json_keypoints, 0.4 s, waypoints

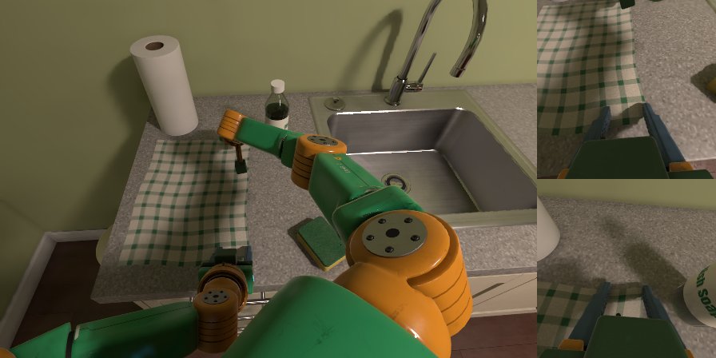R 526 -432 926, 47 -49 -74, -73 -69 0, 46. L 301 -183 926, 47 -49 -73, -72 -69 0, 46. Camera 100 -58 1444, 41 -47 -78, -75 -66 0
{"right": {"points": [469.8, -373.3, 1014.7, 549.7, -408.9, 926.2, 501.8, -454.4, 925.9]}, "left": {"points": [244.3, -124.4, 1014.2, 276.7, -205.9, 925.9, 324.5, -160.5, 926.2]}}

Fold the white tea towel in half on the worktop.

{"right": {"points": [474.7, -367.8, 1012.6, 547.1, -410.1, 923.8, 513.6, -441.9, 923.6]}, "left": {"points": [249.9, -120.6, 1012.4, 288.5, -194.5, 923.1, 322.0, -162.7, 923.2]}}
